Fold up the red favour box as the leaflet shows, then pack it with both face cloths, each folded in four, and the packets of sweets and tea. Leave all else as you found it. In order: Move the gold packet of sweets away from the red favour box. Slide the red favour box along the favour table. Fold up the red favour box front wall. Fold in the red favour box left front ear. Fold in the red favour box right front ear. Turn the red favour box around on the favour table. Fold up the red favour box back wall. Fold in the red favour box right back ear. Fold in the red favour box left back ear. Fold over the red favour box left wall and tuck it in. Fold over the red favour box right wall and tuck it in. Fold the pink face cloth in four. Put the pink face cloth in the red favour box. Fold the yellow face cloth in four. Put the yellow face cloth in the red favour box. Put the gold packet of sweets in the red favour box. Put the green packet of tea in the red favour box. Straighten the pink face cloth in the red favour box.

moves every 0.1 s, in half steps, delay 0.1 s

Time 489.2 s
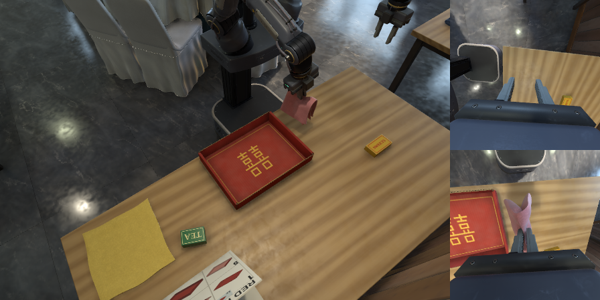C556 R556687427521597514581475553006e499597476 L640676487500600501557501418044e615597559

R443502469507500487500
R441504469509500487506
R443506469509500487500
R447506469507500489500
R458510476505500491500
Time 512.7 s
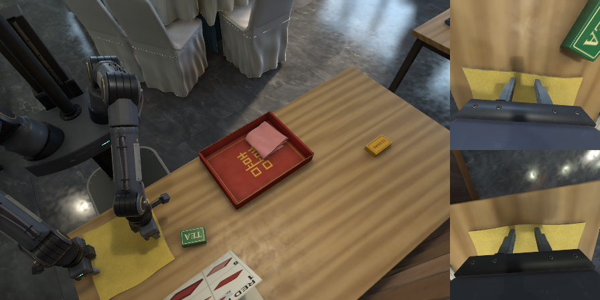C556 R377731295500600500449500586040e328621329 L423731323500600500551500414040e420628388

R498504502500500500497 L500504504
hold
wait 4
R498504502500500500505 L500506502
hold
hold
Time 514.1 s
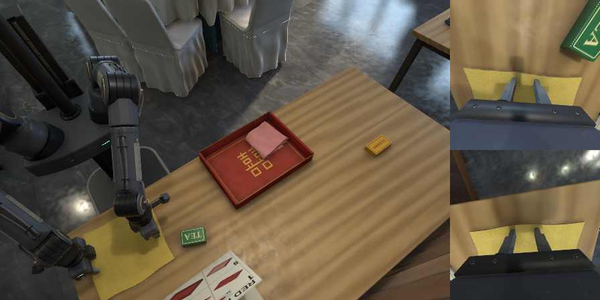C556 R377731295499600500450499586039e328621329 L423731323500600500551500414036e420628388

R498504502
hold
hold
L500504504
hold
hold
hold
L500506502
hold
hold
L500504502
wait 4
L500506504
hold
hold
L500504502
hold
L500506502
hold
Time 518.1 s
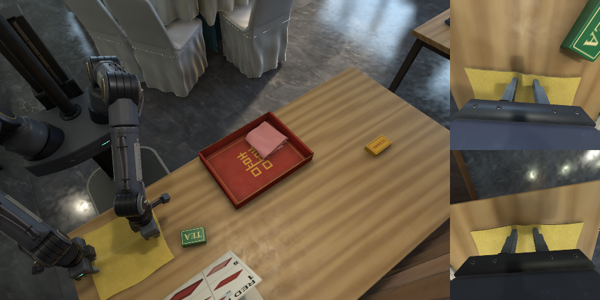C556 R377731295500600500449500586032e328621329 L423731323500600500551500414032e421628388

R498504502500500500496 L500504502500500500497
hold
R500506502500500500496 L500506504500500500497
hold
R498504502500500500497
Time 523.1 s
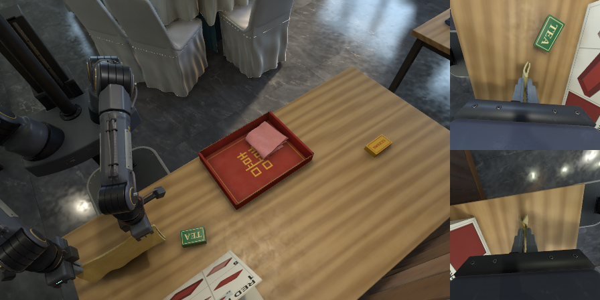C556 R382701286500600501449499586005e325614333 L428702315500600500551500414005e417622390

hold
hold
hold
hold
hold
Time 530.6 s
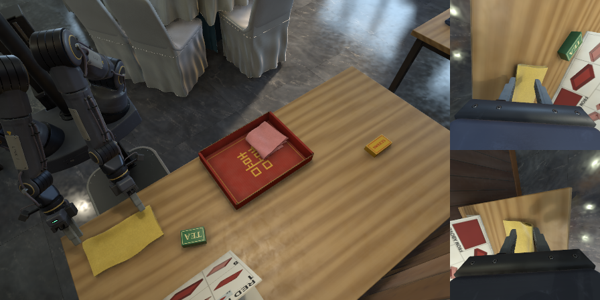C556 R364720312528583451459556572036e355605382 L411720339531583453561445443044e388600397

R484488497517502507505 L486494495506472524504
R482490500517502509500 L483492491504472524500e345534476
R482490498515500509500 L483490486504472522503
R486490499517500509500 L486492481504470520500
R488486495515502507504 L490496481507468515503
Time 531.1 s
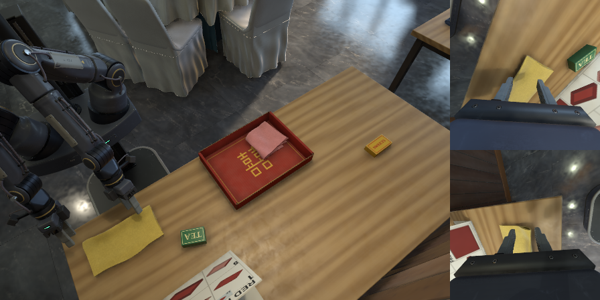C556 R359717311521591463456542579041e333594365 L406719337523590463583462459051e358605393

R487482491515504507500e395500427 L492500479507466515500
R487484491515504507503e412508440 L492500479509466513500
R487486487513504507500e434512454 L492500479507466513500
R489486487513504507500 L490498479507466513505
R491486485513504507500 L490498481507466513500
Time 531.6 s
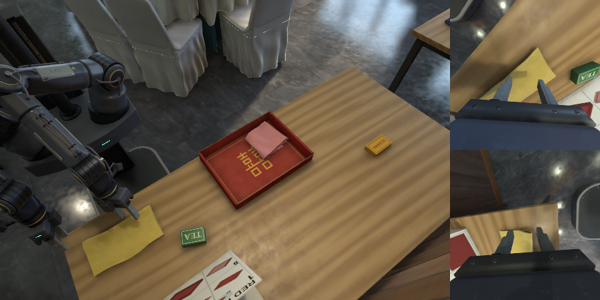C556 R356714308515596474457530585048e309594348 L404719330520595476596476484059e343619388

R492486483513506507504 L492498479507466513503
R492486481513506507500 L492500477507466513500
R494486480512506505500 L492500475507466513503e512534475
R496486480512506505500 L490498475507466515500e516534474
R496488480513506507505 L490496475507466515503
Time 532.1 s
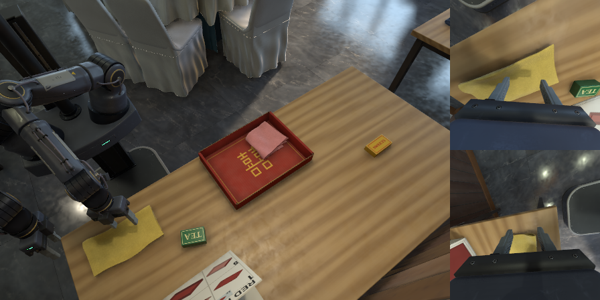C556 R354710303508599485460517590052e303597343 L401718324514598488598487513065e343628383

R494488482513506507500 L490496477507468513500
R494486480513506507500 L490496477507466513503
R492486481512506505500 L490498477505466514500
R492486483512504505503 L492498477505468514500
R495486484510504505500 L490498481505474512500
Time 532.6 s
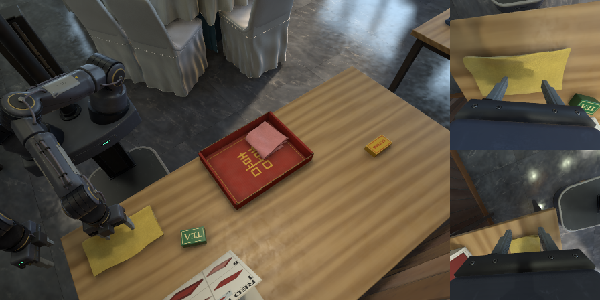C556 R352707298503600496464504593060e302600339 L398718317504600497591497541071e349634378

R497490488506504503500 L493498487505480510500
R500494496502502502500 L495500494
L498500500500496502504
hold
R500498502500500500500
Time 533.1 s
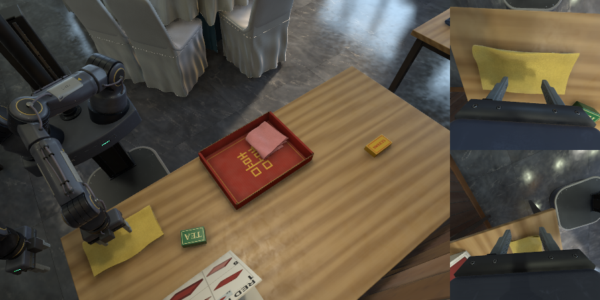C556 R352706295500600501465499594060e302602337 L397718315499600501586501551073e354636375

L500498502500502500497
hold
hold
hold
L504512498498498500500
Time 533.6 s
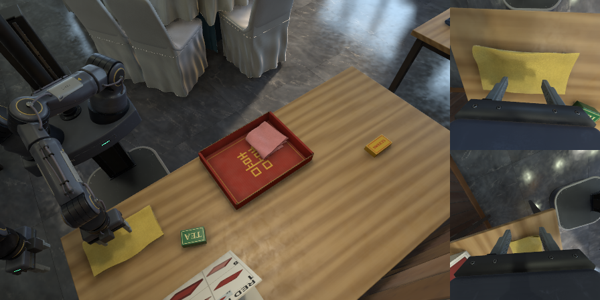C556 R352706295500600501465499594060e302602337 L397718314499600501586500551072e354636375

L506526495498496500500e503524492
L506534495498496500500
L502530498
L500528500
L502524500
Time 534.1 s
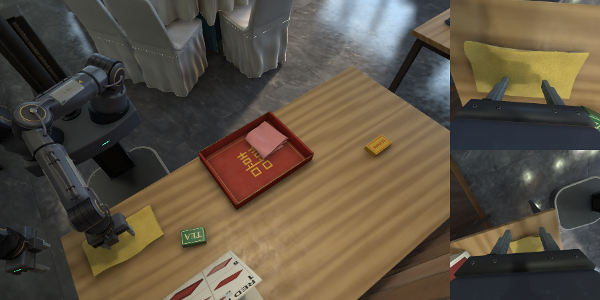C556 R352706295500600501465499594060e302602337 L398725313499600500585501553072e354640374

L502514502
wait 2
L500498502
hold
L500502502
L500506502
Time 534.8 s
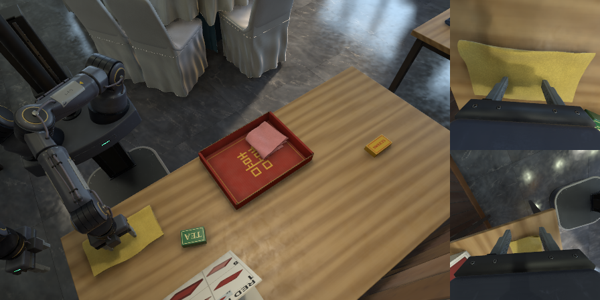C556 R352706295500600501465499594060e302602337 L398728313499600499585501553072e355642373

L500508502
L500508502
L500506502
L500506502
L500508502
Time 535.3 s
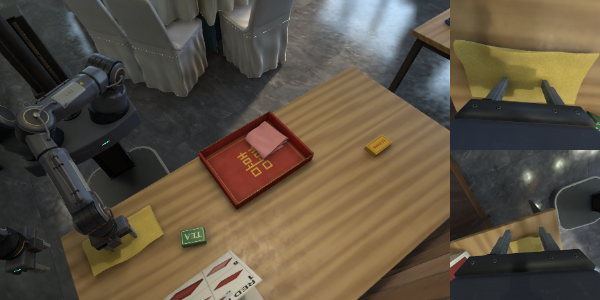C556 R352706295500600501465499594060e302602337 L398730313499600500585501553072e355643373

L500508502
hold
L500506504
hold
hold
L500506502500500500497
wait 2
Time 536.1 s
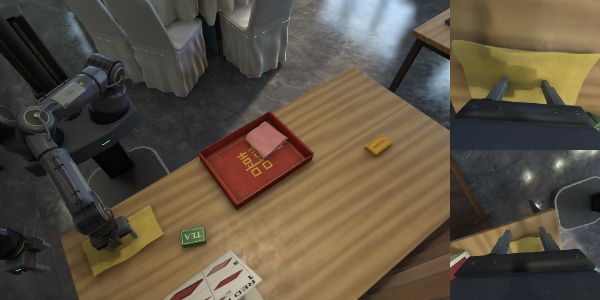C556 R352706295500600501465499594060e302602337 L398730313499600499585501553072e355643372

hold
L500506504500500500497
hold
L500506504500498500497
hold
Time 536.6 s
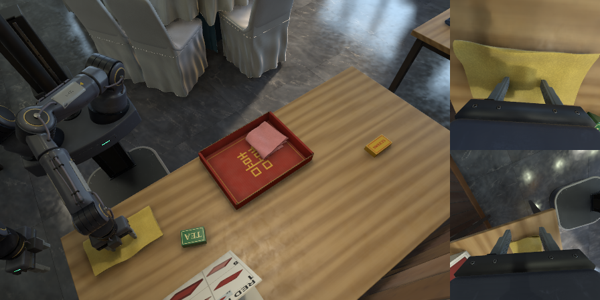C556 R352706295500600501465499594060e302602337 L398730313500600499585501553064e355643372

L500506504500500500497
hold
L500506502500500500497
hold
L500506504500500500497
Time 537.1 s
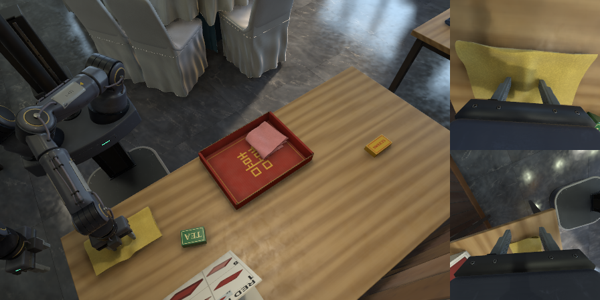C556 R352706295500600501465499594060e302602337 L398730313500600499585501553059e355643372

hold
L500506504500500502497
hold
L502506504500500500497
hold
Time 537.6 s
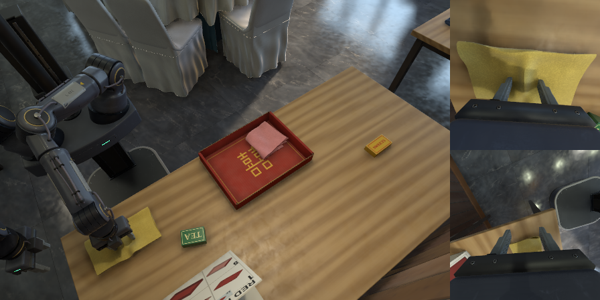C556 R352706295500600501465499594060e302602337 L398730313499600499585501553052e355643372

L500506502500500500497
hold
L500506504500500500497
hold
L500506504500498500497
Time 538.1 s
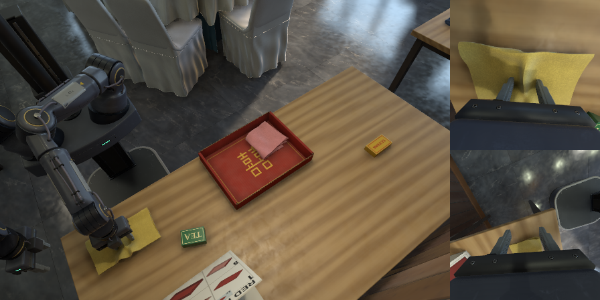C556 R352706295500600501465499594060e302602337 L398730313500600499585501553046e355643372

hold
L500506504500500502497
hold
L500506502502500500497
hold
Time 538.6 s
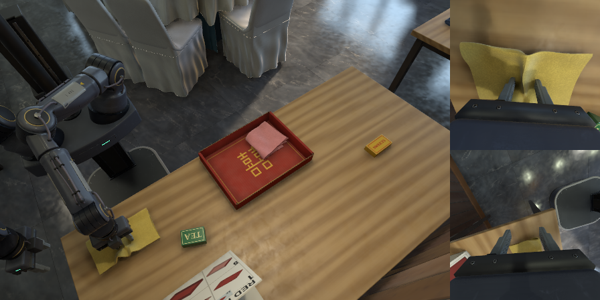C556 R352706295500600501465499594060e302602337 L398730313499600499585501553039e355643372

L500506502500500500497
hold
L500506504500500500497
hold
L500506502500500500497
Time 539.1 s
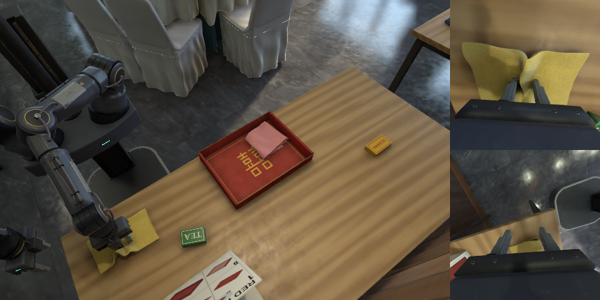C556 R352706295500600501465499594060e302602337 L398730312500600500585500553034e355644372

hold
L500506504500500502497
hold
L500506504500498500497
hold
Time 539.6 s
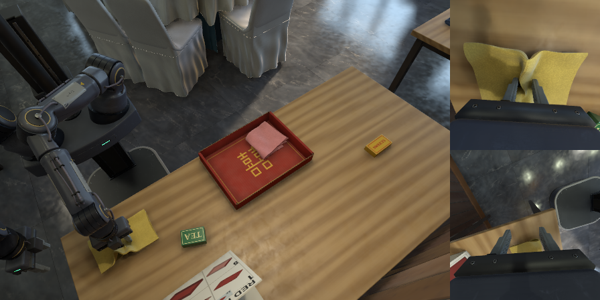C556 R352706295500600501465499594060e302602337 L398730312499600500585501553027e356643372

L502508502500500500497
L502506502
L500506502500500500497
hold
L500506502500500500497
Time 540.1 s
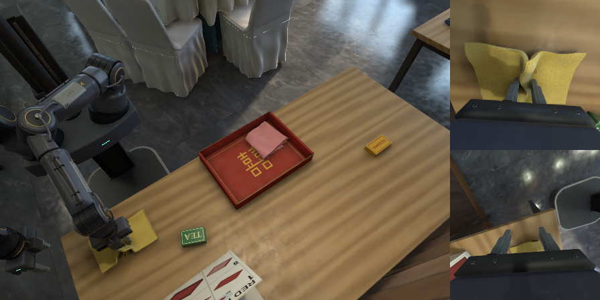C556 R352706295500600501465499594060e302602337 L398730312500600500585500553024e356644372

hold
L502506504500500502497
hold
L500506504500498500497
L500506502
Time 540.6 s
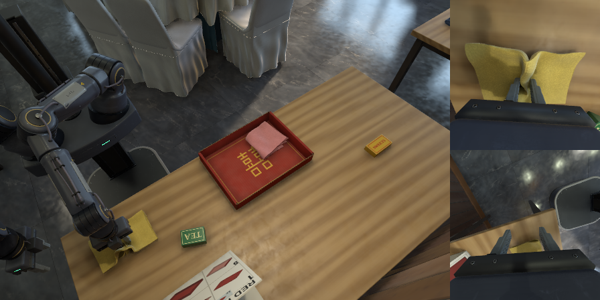C556 R352706295500600501465499594060e302602337 L398730312499600500585501553021e356643372

L500508502500500500497
L502506502
L502506502498500500497
hold
L502506502500500500497
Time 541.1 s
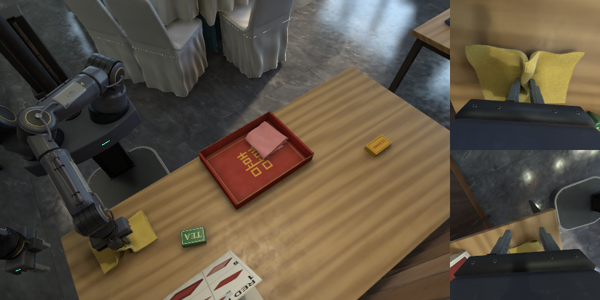C556 R352706295500600501465499594060e302602337 L398730312500600499585501553019e356643372

hold
L500506502500500500497
hold
L500506504500498500497
hold
L500506502500500500497
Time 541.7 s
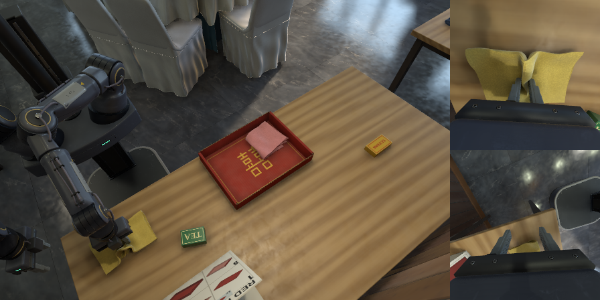C556 R352706295500600501465499594060e302602337 L398730312500600500585500553016e356644372

hold
L500506504500500502497
hold
L500506502498500500497
hold
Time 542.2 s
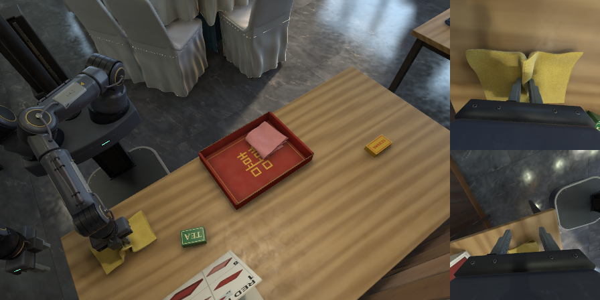C556 R352706295500600501465499594060e302602337 L398730312499600500585501553015e356643372

L500504502
L500500502
hold
L500500504500498502497
L500498504
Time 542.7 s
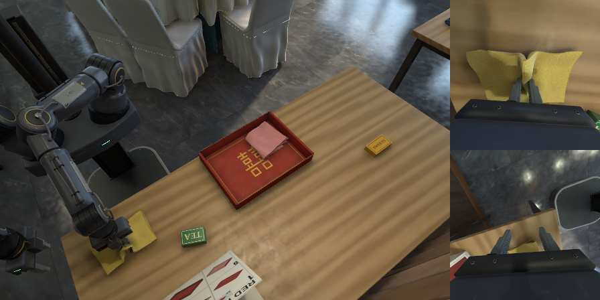C556 R352706295500600501465499594060e302602337 L398730312500600499585500553014e356643372

L502498504500500500497
hold
L500496502500500500497
L500490502
L500484502500500500497
L500478502
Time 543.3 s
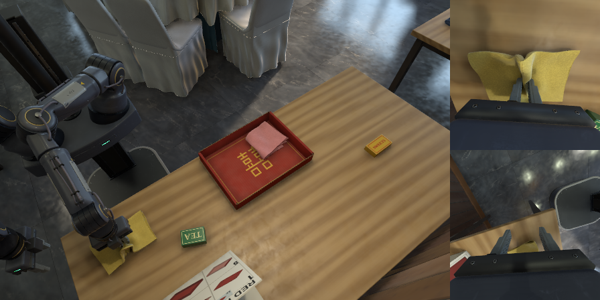C556 R352706295500600501465499594060e302602337 L399729312499600500585501553012e356642372

L498474502500500500497
L498468500
L498464500
L500458502
L501454506e499482506
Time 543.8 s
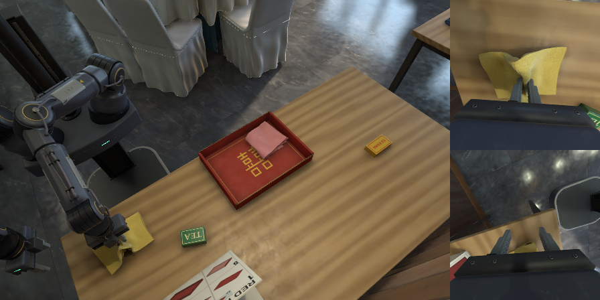C556 R352706295500600501465499594060e302602337 L398722312500600500585500553011e356639373

L503450506e497482508
L502450504e501482506
L504448502e507480505
L504450500
L502450500
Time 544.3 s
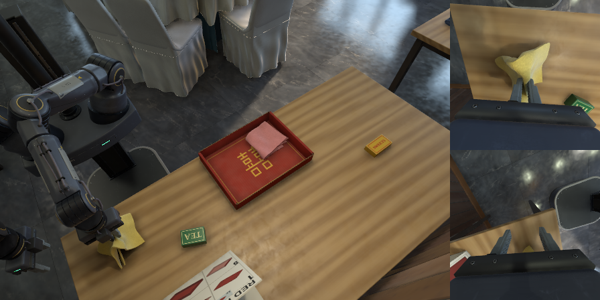C556 R352706295500600501465499594060e302602337 L399710312500600500585500553011e356633376

L500454502
L498462504
L498472504
L500484504
hold
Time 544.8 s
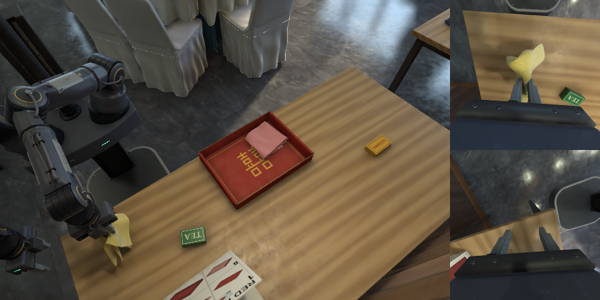C556 R352706295500600501465499594060e302602337 L399700312500600500585500553011e357628377

hold
hold
hold
hold
hold
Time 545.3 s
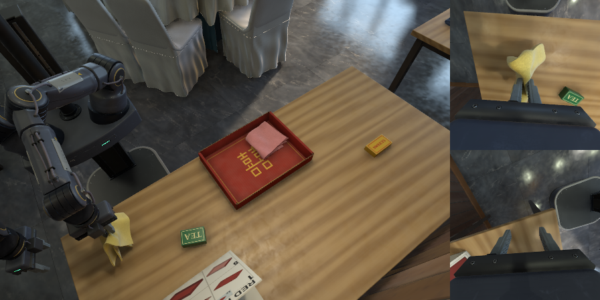C556 R352706295500600501465499594060e302602337 L399699312500600500585500553011e357628377

hold
hold
hold
hold
hold
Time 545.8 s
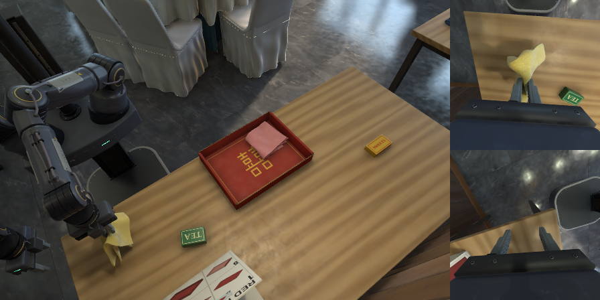C556 R352706295500600501465499594060e302602337 L399699312500600500585500553011e357628377

hold
hold
hold
hold
hold
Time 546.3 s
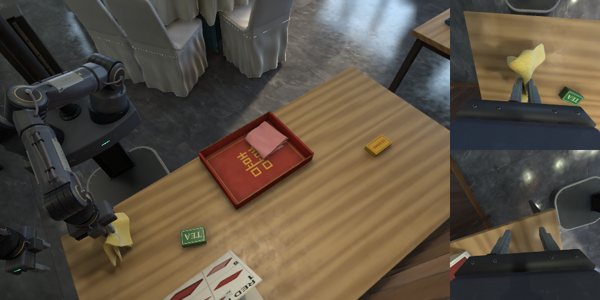C556 R352706295500600501465499594060e302602337 L399699312500600500585500553011e357628377

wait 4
B500501500
B500508500
B500519500
B500532500
L505498506 B500543500
B500553499
